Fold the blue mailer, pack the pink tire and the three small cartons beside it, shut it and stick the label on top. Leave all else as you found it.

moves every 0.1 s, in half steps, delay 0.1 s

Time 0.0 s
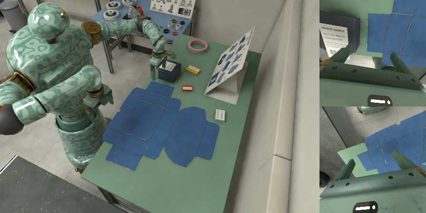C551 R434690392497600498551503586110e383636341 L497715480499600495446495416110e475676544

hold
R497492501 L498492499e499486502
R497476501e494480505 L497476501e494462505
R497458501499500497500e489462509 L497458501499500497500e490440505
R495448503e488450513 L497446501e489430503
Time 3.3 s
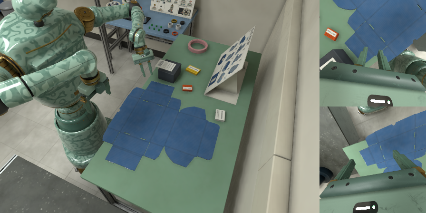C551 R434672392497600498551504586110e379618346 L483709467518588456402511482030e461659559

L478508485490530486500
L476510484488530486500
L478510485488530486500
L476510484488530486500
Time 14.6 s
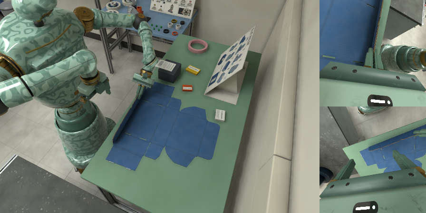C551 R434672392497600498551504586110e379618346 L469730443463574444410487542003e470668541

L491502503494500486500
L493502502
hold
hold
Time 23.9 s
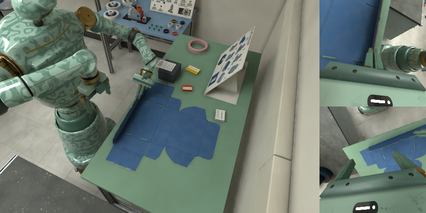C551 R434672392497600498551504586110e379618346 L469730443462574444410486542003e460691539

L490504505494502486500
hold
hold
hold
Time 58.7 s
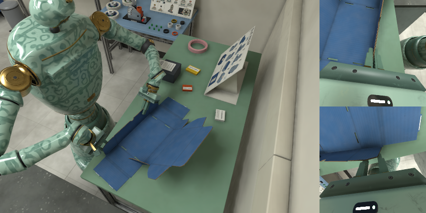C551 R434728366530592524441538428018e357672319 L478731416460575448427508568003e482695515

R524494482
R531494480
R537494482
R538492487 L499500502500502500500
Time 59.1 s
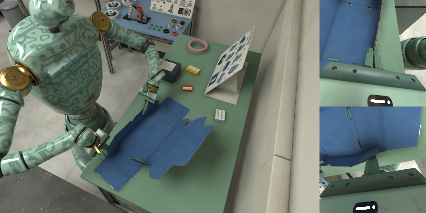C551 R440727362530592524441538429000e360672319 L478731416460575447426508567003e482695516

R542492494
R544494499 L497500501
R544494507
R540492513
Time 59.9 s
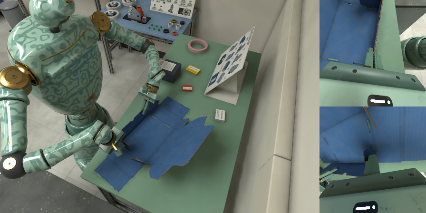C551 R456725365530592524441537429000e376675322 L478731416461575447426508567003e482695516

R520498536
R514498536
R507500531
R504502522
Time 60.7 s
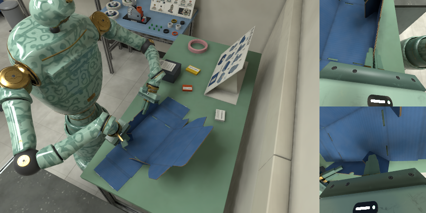C551 R461725375530592523441537429000e385677325 L478731416460575448427508568003e482695515

R496490492501500496500 L496500499
R493480483500500492500 L494500498
R485466468502500488500 L489500496500498500500
R478458455502500486500 L484500497500496500500
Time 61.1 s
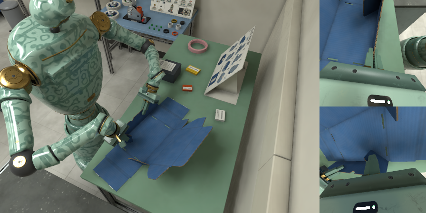C551 R460722372534591524442540429000e382676324 L478731416460575448427508568003e482695515

R468460448505498485500 L480500496500494500500
R458470447507498483500 L478500495498494499500
R450476445508498482500 L475500494500494500500
R448478444508498482500 L471500493500494500500
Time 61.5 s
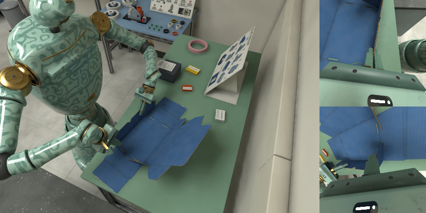C551 R452715361544586528448549430000e367672319 L474731415463575446424509564003e480697516

R449484442510498482500 L469500492500494500500
R448490440512498483500 L467502492500494500500
R449498436511496485500 L465502491500494500500
R453506431511496487500 L463502491500494500500
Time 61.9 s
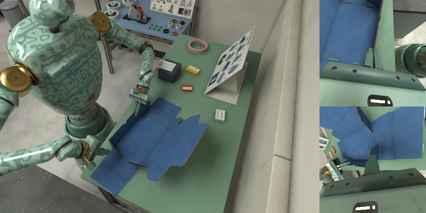C551 R441712348554577534456560433000e345665319 L467731413467575443420509560003e479699515

R457514430511496487500 L464502489498494499500
R459520431511496487500 L464504489499494502500e480522490
R461522429511496487500 L466504489499494502500
R466522433510498488500 L468506490499494502500
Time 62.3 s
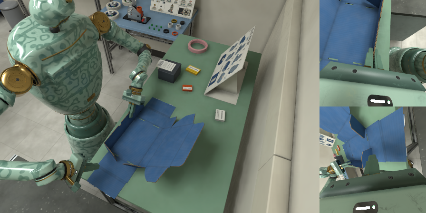C551 R431716333560568541464569438000e333658321 L460731411471576441417510555003e476702514

R476518449507498490500 L473506492497494501500
R488512465506496494500e496526505 L481506494
R491510474506498495500e493548510 L483506495499498502500
R487514473505500497500e489550515 L485506495
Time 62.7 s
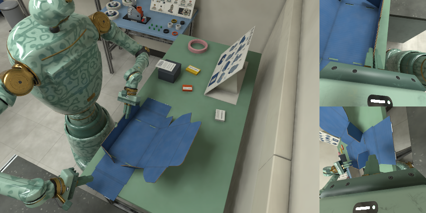C551 R427719323563562547470575441000e331659322 L456731410474575440415512552003e474705512

R485512466504500495500e493548515 L483506495499498502500
R483514453507500492500e500564519 L477506493501496503500
R479526445511500491500e510580522 L475506492499496502500
R486538452511500491500e524586524 L477504493499498502500
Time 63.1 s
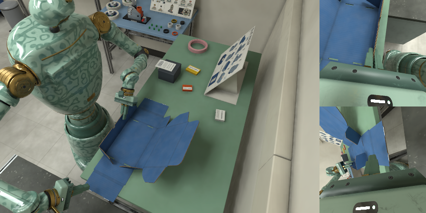C551 R424723314566556549473579445000e329670326 L452731408476575439414512549003e472707510

R496550467511500491500e538586526 L483504495499498502500
R504554474511500491500e550580526 L487502496
R507558477511502491500e559574527 L490502499
R510558482511502493500e567568527 L496502501499500502500
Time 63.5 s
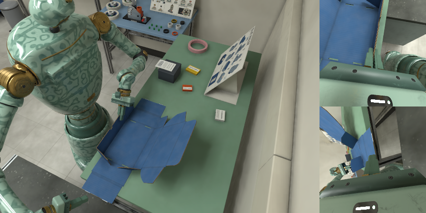C551 R422734306570547554479585452000e336688331 L449731407477575438413512547003e470708508

R514558490510502495500e571560528
R520548502508502494500e563546526
R526536517506502495500e547536525
R537522530e532534531
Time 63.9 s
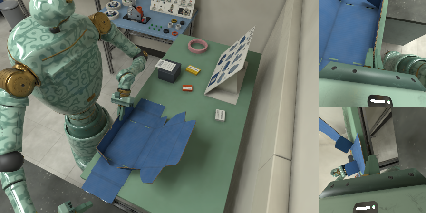C551 R425745305573539556483590459000e350701337 L449731407477575438413512547003e470709508

R542512538e525536535
R537506535e519532533
R525504527e514524528
R510502514e508512515
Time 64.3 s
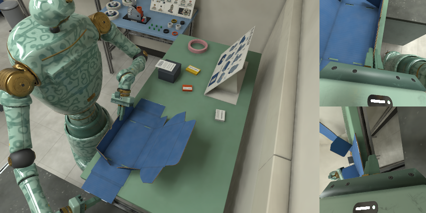C551 R432748312573539556483590460000e356708343 L449731407477575438413512547003e470709508

hold
R500498500
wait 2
L499502502499500502533
L498494508
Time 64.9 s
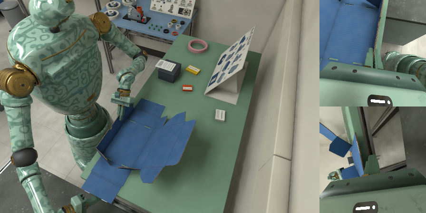C551 R433748313573539556483590460000e357709345 L449731407477575438413512547003e470709508

L499484516
L504472526
L506464533
L513462533501500503500
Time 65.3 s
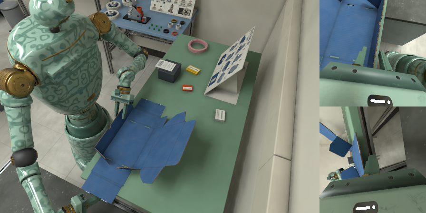C551 R433748313573539556483590460000e357709345 L449728410476575438413511547036e471707511

L522466530502500507500
L543480522504500514500
L567490513505500523500
L585496510508498528500
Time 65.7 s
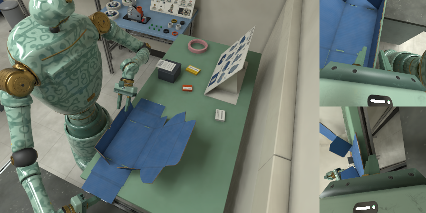C551 R433748313573539556483590460000e357709345 L454722417473575439412506547036e476701517

L592496508508498530500
L594494506506498529500
L592492506506498529500e519480487
L591492505508498530500
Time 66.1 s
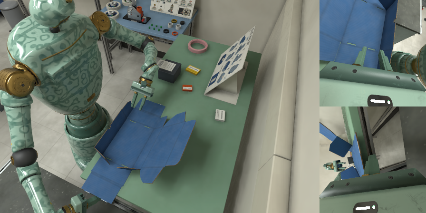C551 R433748313573539556483590460000e357709345 L472721418458570442412485546036e482693519

L585496503508498528500
L580500500506498527500
L575506496506498527500
L568512492507498525500
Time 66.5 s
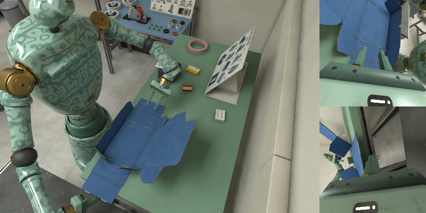C551 R433748313573539556483590460000e357709345 L490720419445563445417465544036e486689513

L564516491507498525500
L564518489507498525500
L565518487507498523500
L552514489507498517500
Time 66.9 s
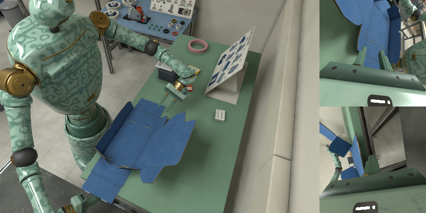C551 R433748313573539556483590460000e357709345 L504723418433553447426447541036e490686498

L537512490505498512500
L530512492503498509500
L520510496504498508500
hold
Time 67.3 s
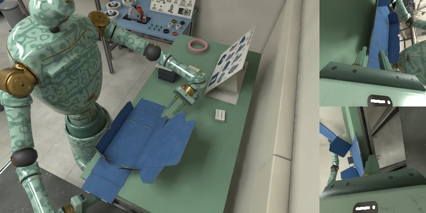C551 R433748313573539556483590460000e357709345 L513725416428546448432438539036e491679479

hold
hold
hold
L492506493501500503500
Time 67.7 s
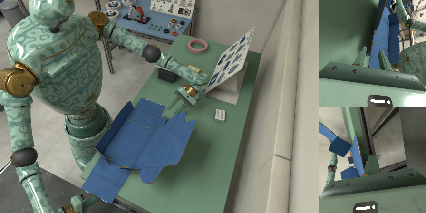C551 R433748313573539556483590460000e357709345 L514726415428545448433437538036e490676473

L481510486
L471516478501502503500
L463524476501502503500e484538505
L460524473501500503500e479546506
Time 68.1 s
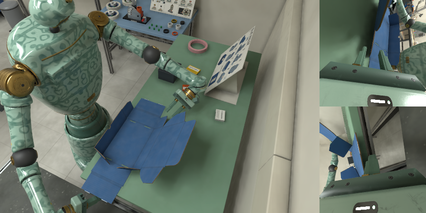C551 R433748313573539556483590460000e357709345 L511728413427545449434435538036e489678473

L462524474e481546515
L469518480
L478514485
hold
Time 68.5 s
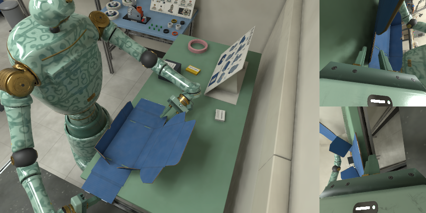C551 R433748313573539556483590460000e357709345 L503733407426544449435434537036e486687475

L495502496
hold
hold
L504498501
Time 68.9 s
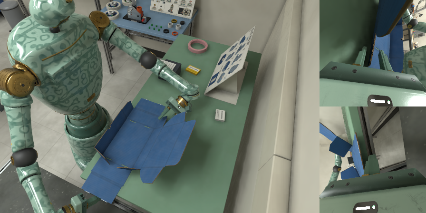C551 R433748313573539556483590460000e357709345 L502734406426544449435434538036e485688474

L506498500498500499500
hold
hold
L500498500
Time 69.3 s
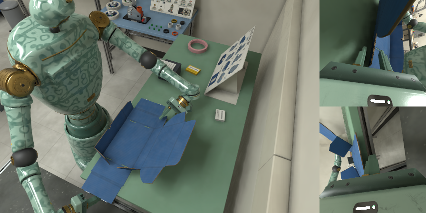C551 R433748313573539556483590460000e357709345 L503734406426544449434435538036e485686473

hold
hold
L500498500500500500464
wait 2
L497500501
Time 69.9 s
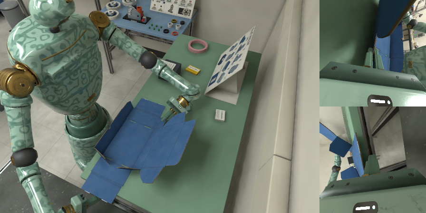C551 R433748313573539556483590460000e357709345 L503734406426544449434435538002e485686473

hold
hold
hold
R499484504500502500500 L499500502499500497500
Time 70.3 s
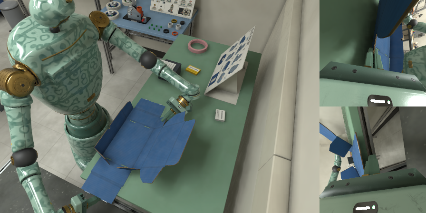C551 R433748313573539556483590460000e357709345 L503734406426544449435435538002e485686473

R501470504
R499470502500502500500 L499498502499500496500
R497478501 L499498502497500495500
R497474501497500501500 L497496501495500490500
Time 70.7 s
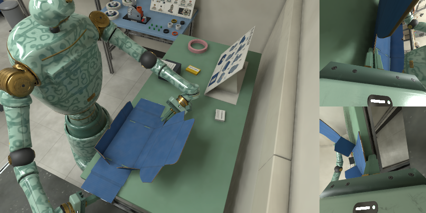C551 R433744313574539555482590460000e354709345 L503734406427545448433436539002e485687475

R497468501495500503500 L495496503493500483500
R499466502495502503500 L493494502491500481500
R501468504496502501500 L492494504491500481500
R501468504494500500500 L493496502491500481500
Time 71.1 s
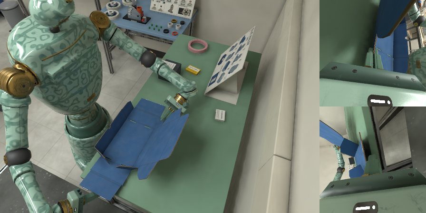C551 R433737314574542553480588457000e350709345 L502733406433550445426447542002e484692482

R503468505493500502500 L492496504492500485500
R503468505493500502500 L495498503495500490500
R502470507493500502500
R504472508492500504500 L498498499501502498500
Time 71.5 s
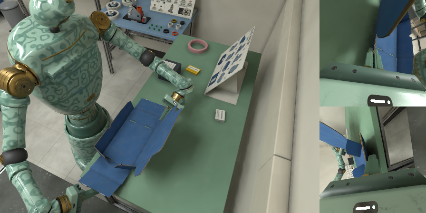C551 R433731315573546550479585452000e347708345 L501733406438553442421456544002e483696489

R507470511492502504500
R507470513492500504500
R504472514493500502500
R504472514493500502500
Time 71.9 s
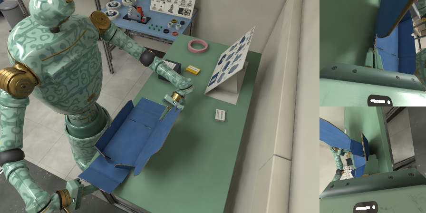C551 R435724317572551547476582448000e345706344 L501732406438553443422456544002e483696489

R505472516491500503500
R507472517491500503500 L499500502
R507474517491502503500
R507474519491500503500
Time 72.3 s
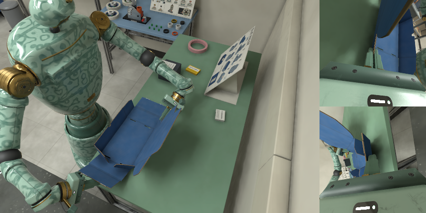C551 R436719320571556543474578443000e343705343 L501733407438553443422456544002e483696489

R506478521491500503500
R508478521491500503500
R510480522491500503500
R512480521491500503500
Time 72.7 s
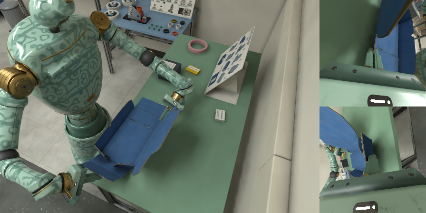C551 R438714325569561539472572437000e342703341 L501733407438554443422456544002e483696489

R510482520491500503500
R508484521491500503500 L498500499499500497500
R508486521491500503500e508498496 L498498499499500496500
R508486521491502503500e510498495 L496498501497500491500
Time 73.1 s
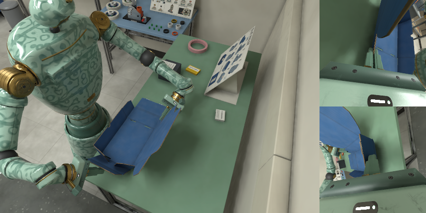C551 R440710329568565534469567432000e342702340 L501733407438554443421457544002e483696489

R510484520490502505500e511494493 L493498502494500486500
R510486522490500505500e509492490 L492496504491500482500
R508486521489500503500 L490496505490502478500
R508488521489500503500 L490498505491500476500
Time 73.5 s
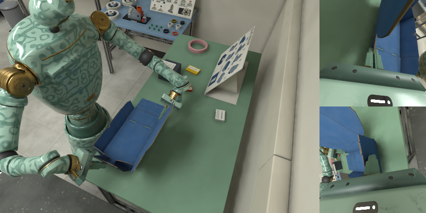C551 R442707334565570528467560428000e344701338 L500732407445557439417468546002e481698493

R509488524490500505500 L491498503489500476500
R511490524490500505500 L492500504489500476500
R511492524489500503500 L492500504491502476500
R511494524489500503500 L492500504491502481500
